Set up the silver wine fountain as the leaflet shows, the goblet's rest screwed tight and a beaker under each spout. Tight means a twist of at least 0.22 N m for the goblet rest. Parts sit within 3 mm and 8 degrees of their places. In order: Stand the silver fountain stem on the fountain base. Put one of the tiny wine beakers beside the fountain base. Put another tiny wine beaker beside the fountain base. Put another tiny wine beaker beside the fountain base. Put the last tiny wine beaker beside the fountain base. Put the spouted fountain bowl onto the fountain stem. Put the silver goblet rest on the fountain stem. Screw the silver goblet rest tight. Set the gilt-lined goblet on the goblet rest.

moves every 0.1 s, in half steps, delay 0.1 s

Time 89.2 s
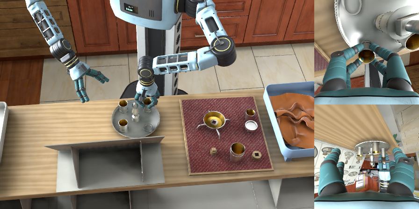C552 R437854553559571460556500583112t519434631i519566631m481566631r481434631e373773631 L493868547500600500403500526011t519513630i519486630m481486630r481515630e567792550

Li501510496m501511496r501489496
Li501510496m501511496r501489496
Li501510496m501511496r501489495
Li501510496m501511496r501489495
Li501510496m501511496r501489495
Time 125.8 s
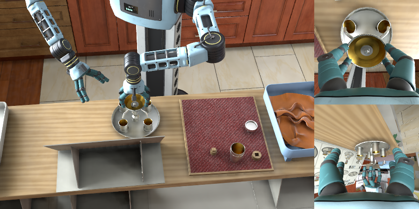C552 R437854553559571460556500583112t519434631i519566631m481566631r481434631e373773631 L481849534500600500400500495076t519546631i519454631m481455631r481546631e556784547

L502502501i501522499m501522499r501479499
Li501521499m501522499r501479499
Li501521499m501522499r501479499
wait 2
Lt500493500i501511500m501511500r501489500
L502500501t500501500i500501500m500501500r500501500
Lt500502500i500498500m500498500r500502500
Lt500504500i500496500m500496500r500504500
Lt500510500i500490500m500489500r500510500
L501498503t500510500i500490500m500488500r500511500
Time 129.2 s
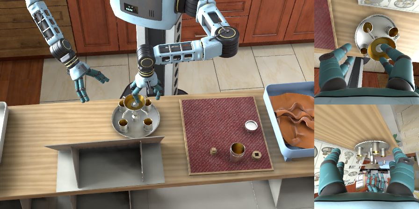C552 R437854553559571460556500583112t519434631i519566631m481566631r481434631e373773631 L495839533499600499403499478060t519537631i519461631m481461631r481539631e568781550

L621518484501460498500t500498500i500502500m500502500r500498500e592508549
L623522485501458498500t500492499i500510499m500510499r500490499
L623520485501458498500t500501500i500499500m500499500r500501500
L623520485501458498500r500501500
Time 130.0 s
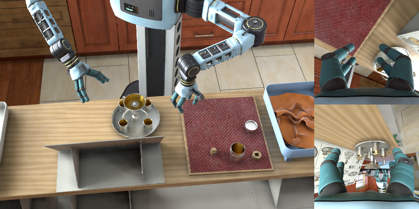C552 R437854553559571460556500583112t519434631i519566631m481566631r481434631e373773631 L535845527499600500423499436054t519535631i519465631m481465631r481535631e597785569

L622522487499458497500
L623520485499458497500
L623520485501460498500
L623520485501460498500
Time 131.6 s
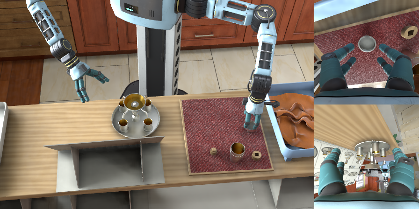C552 R437854553559571460556500583112t519434631i519566631m481566631r481434631e373773631 L600860519499600500485500401054t519535631i519465631m481465631r481535631e610790593

L512508500
hold
hold
hold
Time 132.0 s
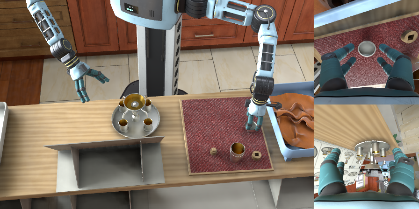C552 R437854553559571460556500583112t519434631i519566631m481566631r481434631e373773631 L602861518500600500485500401054t519535631i519465631m481465631r481535631e610790593

hold
hold
L498496503
L496496502
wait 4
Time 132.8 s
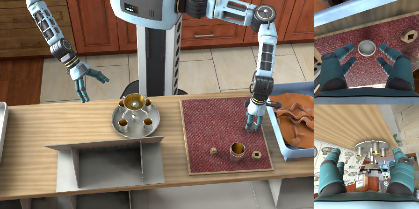C552 R437854553559571460556500583112t519434631i519566631m481566631r481434631e373773631 L602861518500600500484500401054t519535631i519465631m481465631r481535631e610790593

L499508502t500498500i500503500m500503500r500497500
L499518502t500494500i500509499m500510499r500490499
L499526502t500498500i500503500m500503500r500497500
L498528503t500493499i500511498m500511498r500489498
L498528503t500499500i500499500m500498500r500502500
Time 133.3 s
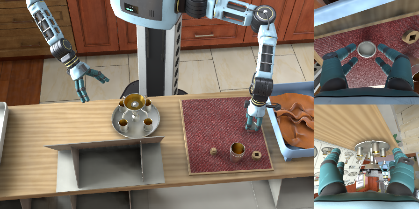C552 R437854553559571460556500583112t519434631i519566631m481566631r481434631e373773631 L602864518500600500485500401045t519531631i519470631m481471631r481529631e610790592

L498526503i500498501
L499518502t500502501
hold
hold
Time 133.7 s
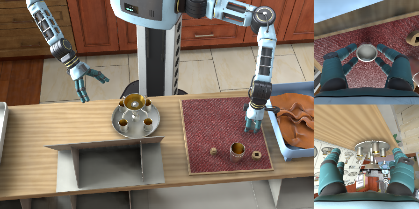C552 R437854553559571460556500583112t519434631i519566631m481566631r481434631e373773631 L602868518500600500484500401044t519530631i519470631m481470631r481530631e609790591

hold
hold
Lt500495500i500505500m500504501r500496501
hold
Lt500495500i500506500m500505500r500495500
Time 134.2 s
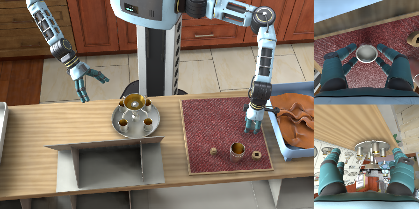C552 R437854553559571460556500583112t519434631i519566631m481566631r481434631e373773631 L602869518500600500484500401042t519529631i519471631m481470631r481530631e609790591

Lt500495500i500506500m500505500r500495500
Lt500499500i500503500m500505500r500494500
Li500501500m500505500
Lt500496499i500506498m500504499r500495499
Lt500490498i500514496m500511497r500489497
Lt500488497i500517495m500514496r500486495
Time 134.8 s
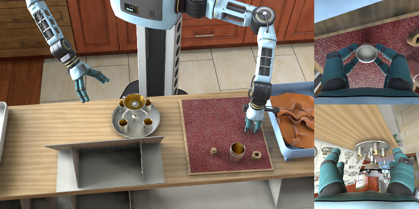C552 R437854553559571460556500583112t519434631i519566631m481566631r481434631e373773631 L602869518500600500484500401036t519526631i519474632m481475632r481525632e609790591

Lt500490497m500514496
hold
hold
hold
hold
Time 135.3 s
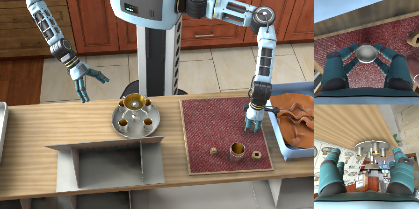C552 R437854553559571460556500583112t519434631i519566631m481566631r481434631e373773631 L602869518500600500484500401033t519524631i519475631m481476631r481523631e609790591

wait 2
L498488503
L498478503
L498470503
L499466502
L499466502t500490497i500517495m500515495r500486496
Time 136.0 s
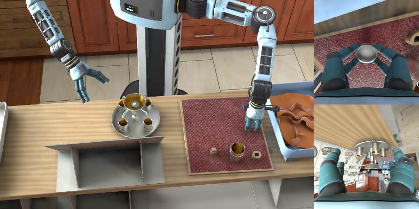C552 R437854553559571460556500583112t519434631i519566631m481566631r481434631e373773631 L602866518500600500484500401033t519524631i519475631m481476631r481523631e610790592

L499468502t500489497i500519494m500517494r500484495
L499476502t500488496i500521493m500519493r500482494
Lt499487496m500519493
hold
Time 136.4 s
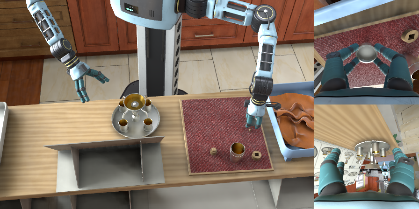C552 R437854553559571460556500583112t519434631i519566631m481566631r481434631e373773631 L602861518500600500484500401032t519524631i519476631m481476631r481523631e610789593

Lr500481494
hold
hold
L481484505500494500500
L464470506500488500500
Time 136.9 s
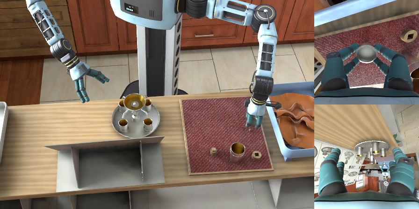C552 R437854553559571460556500583112t519434631i519566631m481566631r481434631e373773631 L602861518500600500484500401032t519524631i519476631m481476631r481523631e610789593

L450458505500484500500
L443456505500482500500
L427460509500474500500
L406466513500466500500
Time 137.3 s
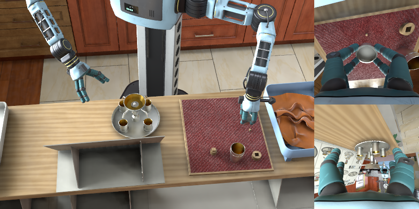C552 R437854553559571460556500583112t519434631i519566631m481566631r481434631e373773631 L594855519500600500494500400032t519524631i519476631m481476631r481523631e610789593

L392470517500460500500
L385472520500458500500
L384474521502458501500
L384474521502458501500
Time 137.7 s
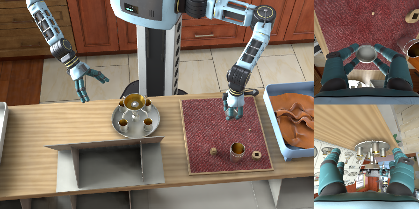C552 R437854553559571460556500583112t519434631i519566631m481566631r481434631e373773631 L577850521501600499516499401032t519524631i519476631m481476631r481523631e609789591

L384476519502458501500
L384476519502458501500
L384476519501458503500
Re501502498 L384476519499458502500e465486442
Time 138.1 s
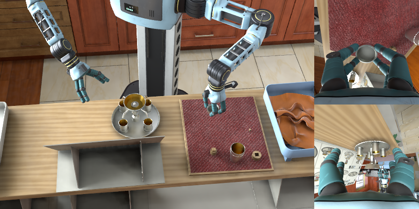C552 R437854553559571460556500583112t519434631i519566631m481566631r481434631e373773631 L560847523501600500536500407032t519524631i519476631m481476631r481523631e606788584

L385474520499458502500
L388474519500456500500
L388474519502456501500
L388476519502456501500
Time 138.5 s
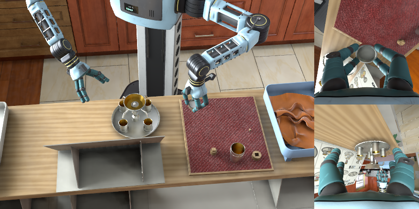C552 R437854553559571460556500583112t519434631i519566631m481566631r481434631e373773631 L539842526501600500560499420032t519524631i519476631m481476631r481523631e600786574

L386474518499458502500
L384474519499458502500
L384476519499458502500
L385476520499458502500e416478442
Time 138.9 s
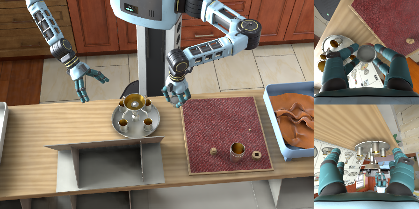C552 R437854553559571460556500583112t519434631i519566631m481566631r481434631e373773631 L520839528501600500578499437032t519524631i519476631m481476631r481523631e590783563

L385476520501458503500e414478448
L390476520499458502500e413478455
L401482517501464503500e419484463
L415492514499472502500
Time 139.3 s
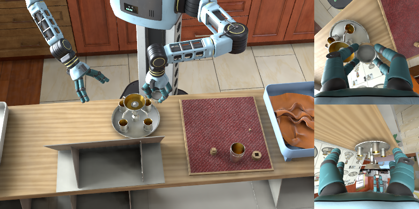C552 R437854553559571460556500583112t519434631i519566631m481566631r481434631e373773631 L502835531501600500590499457032t519524631i519476631m481476631r481523631e576780554

L427500512499478502500
L433504511499482502500
L434506509499482502500
L437506508500484500500
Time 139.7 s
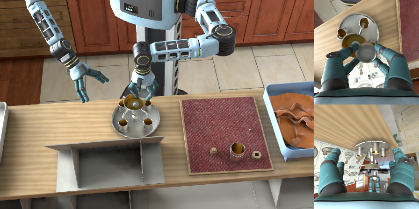C552 R437854553559571460556500583112t519434631i519566631m481566631r481434631e373773631 L489835533501600500595499469032t519524631i519476631m481476631r481523631e565778550

L452508506500488500500
L471512506
L486516503
L493518503
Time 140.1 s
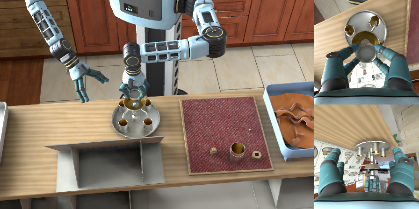C552 R437854553559571460556500583112t519434631i519566631m481566631r481434631e373773631 L481837533501600500597499476032t519524631i519476631m481476631r481523631e556778548

hold
L499506502499500502500
hold
hold
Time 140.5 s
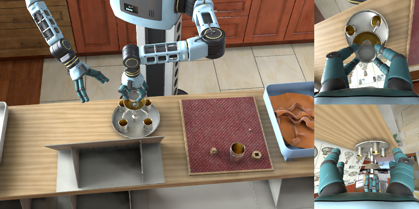C552 R437854553559571460556500583112t519434631i519566631m481566631r481434631e373773631 L480839533501600500597499476032t519524631i519476631m481476631r481523631e555779547

hold
hold
L503500502
L504500500
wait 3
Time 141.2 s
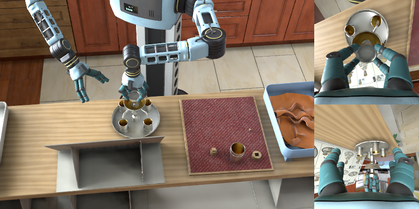C552 R437854553559571460556500583112t519434631i519566631m481566631r481434631e373773631 L481839533500600500597500476032t519524631i519476631m481476631r481523631e556779547

L502502504
L502504504
L502506504
L502504504t500488497i500521493m500520493
L502504504
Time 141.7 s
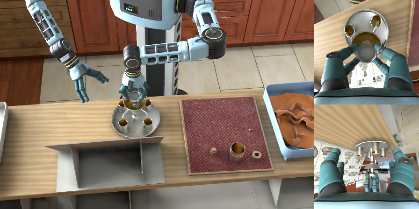C552 R437854553559571460556500583112t519434631i519566631m481566631r481434631e373773631 L481840533500600500597500476032t519524631i519476631m481476631r481523631e556780547

L501504503
L501504503
L501504503
L502504501
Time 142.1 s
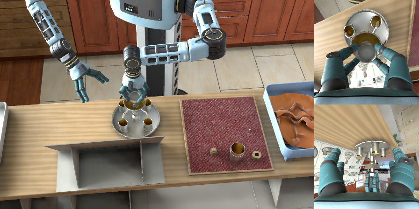C552 R437854553559571460556500583112t519434631i519566631m481566631r481434631e373773631 L481841534500600500597500476032t519524631i519476631m481476631r481523631e556780547

L502504501
hold
hold
hold
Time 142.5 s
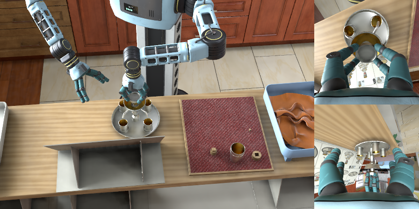C552 R437854553559571460556500583112t519434631i519566631m481566631r481434631e373773631 L481841533500600500597500476032t519524631i519476631m481476631r481523631e556780547

L502500501
L502502501
L501502503
L501502503
L501502503
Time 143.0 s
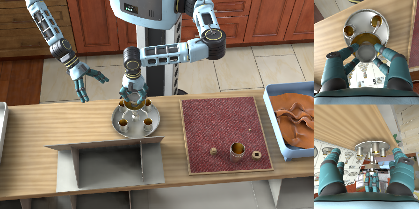C552 R437854553559571460556500583112t519434631i519566631m481566631r481434631e373773631 L481842533500600500597500476032t519524631i519476631m481476631r481523631e556781547

L501502503
hold
L502500501
hold
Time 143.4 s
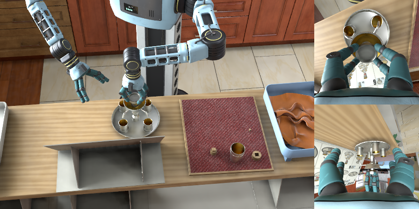C552 R437854553559571460556500583112t519434631i519566631m481566631r481434631e373773631 L481842534500600500597500476032t519524631i519476631m481476631r481523631e556781547

hold
hold
L501500503
L501502503
hold
L502504501
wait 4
L502504501500528500500
L502504501500558500500
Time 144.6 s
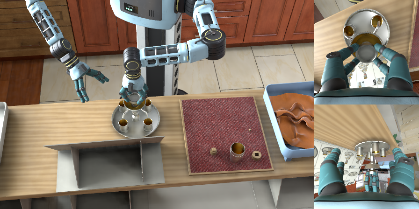C552 R437854553559571460556500583112t519434631i519566631m481566631r481434631e373773631 L481843534500600500597500476032t519524631i519476631m481477631r481523631e556781547

L502504501500582500500
L502504501500590500500t499488497i501521493m501519493r501481493
L502504501500592500500
L502504501500592500500i501521493m501519493r501481493e496496500
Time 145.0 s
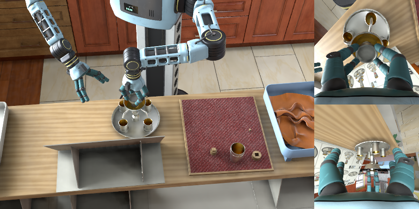C552 R437854553559571460556500583112t519434631i519566631m481566631r481434631e373773631 L481843534500600500582500442032t519524631i519476631m481477631r481523631e556782547

L502504501500594500500i501521493m501519493r501481494
L502504501500594500500i501521493m501519493r501481494
L502504501500594500500i501521493m501519493r501481494
L502504501500592500500i501521493m501519493r501481494
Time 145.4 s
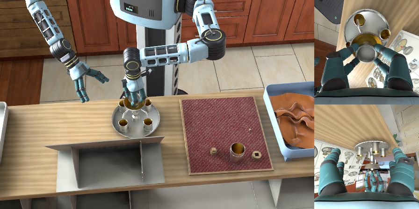C552 R437854553559571460556500583112t519434631i519566631m481566631r481434631e373773631 L481843534500600500542500409032t519524631i519476631m481477631r481523631e556781547

L502504501500592500500i501521493m501519493r501481494
L502504501500594500500i501521493m501519493r501481494
L502504501500594500500i501521493m501519493r501481494
L502504501500594500500i501521493m501519493r501481494
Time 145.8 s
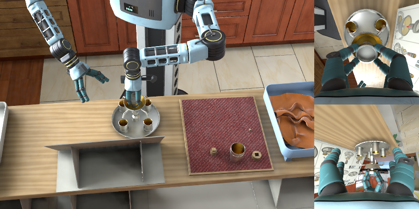C552 R437854553559571460556500583112t519434631i519566631m481566631r481434631e373773631 L481843534500600500491500400032t519524631i519476631m481476631r481523631e556782547

L502504501500592500500i501521493m501519493r501481494
L502504501500588500500i501521493m501519493r501481494
L502504501500564500500i501521493m501519493r501481494
Li501521493m501519493r501481494
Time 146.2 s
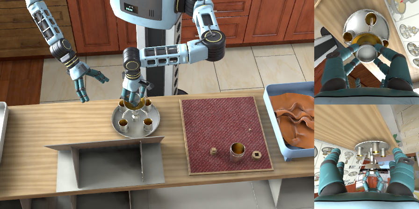C552 R437854553559571460556500583112t519434631i519566631m481566631r481434631e373773631 L481843534500600500443500418032t519524631i519476631m481476631r481523631e556783547

Li501521493m501519493r501481494
Li501521493m501519493r501481494
L502504501499502502500i501521493m501519493r501481494
Li501521493m501519493r501481494
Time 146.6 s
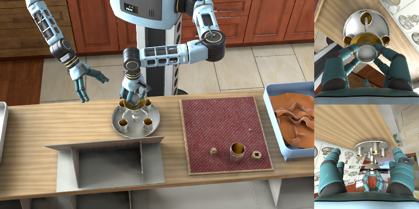C552 R437854553559571460556500583112t519434631i519566631m481566631r481434631e373773631 L481843534500600500431500428032t519524631i519476631m481476630r481523631e556783547

Li501521493m501519493r501481494
Li501521493m501519494r501481494
L503504499500508500500i501521493m501519494r501481494
L503504499500520500500i501521493m501519493r501481493
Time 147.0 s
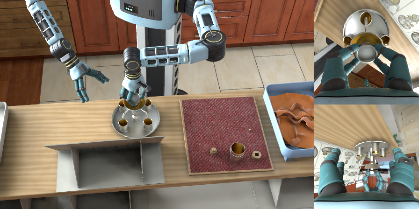C552 R437854553559571460556500583112t519434631i519566631m481566631r481434631e373773631 L481843534500600500431500428032t519524631i519476631m481477630r481523631e556783547

L502504501500542500500i501521493m501519493r501481493
L502504501500568500500i501521493m501519494r501481494
L502504501500586500500i501521493m501519494r501481494
L502504501500596500500i501521493m501519493r501481494e500500500
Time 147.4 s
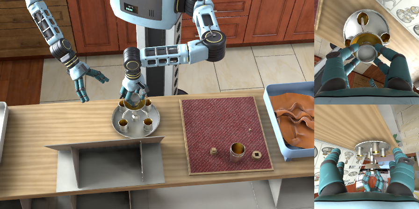C552 R437854553559571460556500583112t519434631i519566631m481566631r481434631e373773631 L481843534500600500418500442032t519524631i519476631m481476630r481523631e556783547

L502504501500600500500i501521493m501519493r501481494
L502504501500602500500i501521493m501519493r501481494
L502504501500602500500i501521493m501519494r501481494
L502504501500602500500i501521493m501519494r501481494
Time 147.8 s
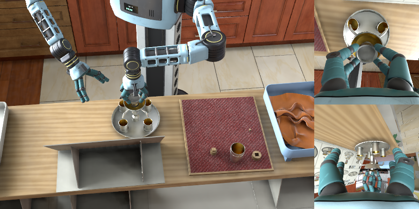C552 R437854553559571460556500583112t519434631i519566631m481566631r481434631e373773631 L481843534500600500401500486032t519524631i519476631m481476630r481523631e556783547

L502504501500602500500i501521493m501519494r501481494
L502504501500602500500i501521493m501519493r501481493
L502504501500602500500i501521493m501519493r501481493
L502504501500602500500i501521493m501519493r501481494e500500500
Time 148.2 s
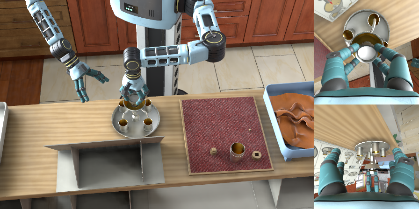C552 R437854553559571460556500583112t519434631i519566631m481566631r481434631e373773631 L481843534500600500413500548032t519524631i519476631m481476631r481523631e556784547

L502504501500584500500i501521493m501519493r501481494
L502504501500554500500i501521493m501519493r501481494
Li502521493m501519494r502481494
Li502521493m501519494r502481494
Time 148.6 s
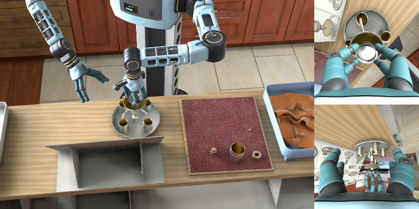C552 R437854553559571460556500583112t519434631i519566631m481566631r481434631e373773631 L481843534500600500445500584032t519524631i519476631m481476630r481523631e556784547

Li502521493m502519494r502481494
Li502521493m502519493r502481494
Li502521493m502519493r502481494
Li502521493m502519493r502481494
L502504501500502500500i502521493m502519494r502481494
L502504501500514500500i502521493m502519494r502481494
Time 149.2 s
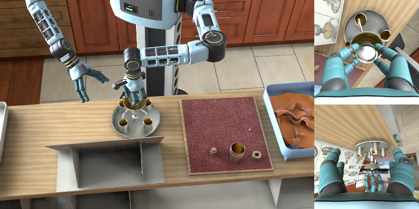C552 R437854553559571460556500583112t519434631i519566631m481566631r481434631e373773631 L481843534500600500448500586032t519524631i519476631m481476630r481523631e556784547

L502504501500530500500i502521493m502519494r502481494
L502504501500556500500i502521493m502519493r502481494
L502504501500576500500i502521493m502519493r502481494
L502504501500590500500i502521493m502519493r502481494
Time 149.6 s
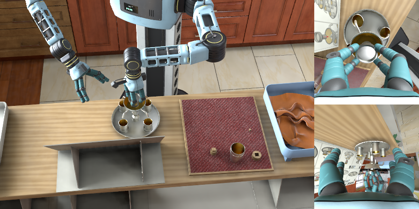C552 R437854553559571460556500583112t519434631i519566631m481566631r481434631e373773631 L481843534500600500466500594032t519524631i519476631m481476630r481523631e556784547

L502504501500596500500i502521493m502519494r502481494
L502504501500600500500i502521493m502519494r502481494
L500504500500600500500i502521493m502519494r502481494
L500504500501600498500i502521493m502519494r502481494
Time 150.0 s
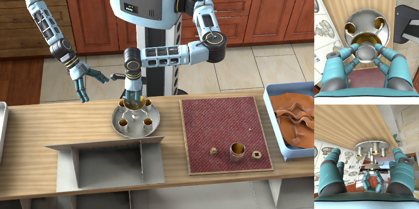C552 R437854553559571460556500583112t519434631i519566631m481566631r481434631e373773631 L481843534500600500518500598032t519524631i519476631m481476631r481523631e557785547

L499504502501600498500i502521493m502519494r502481494e496496500
L501504503500600500500i502521493m502519494r502481494
L502504501500600500500i502521493m502519493r502481493
L502504501500598500500i502521493m502519493r502481493
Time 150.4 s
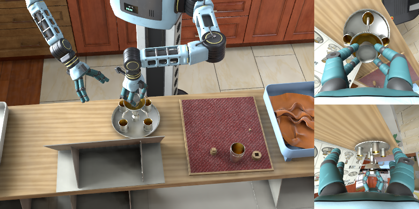C552 R437854553559571460556500583112t519434631i519566631m481566631r481434631e373773631 L481843534500600500568500573032t519524631i519476631m481476631r481523631e556784547

L502504501500594500500i502521493m502519493r502481493
L501504503500568500500i502521493m502519494r502481494
Li502521493m502519494r502481494
Li502521493m502519494r502481494
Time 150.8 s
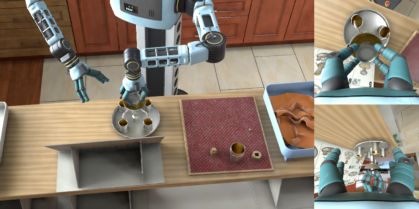C552 R437854553559571460556500583112t519434631i519566631m481566631r481434631e373773631 L481843533500600500593500537032t519524631i519476631m481477630r481523631e556785547

Li502521493m502519494r502481494
L502504501500502500500i502521493m502519494r502481494
Li502521493m502519493r502481493
Li502521493m502519493r502481493
Li502521493m502519494r502481494
L501502503t500494498i501511497m501510497r501490497
L501500503t500499500i500500501m500499500r500501500
Lt500502500i500498500m500498500r500502500
Lt500504500i500496500m500496500r500504500
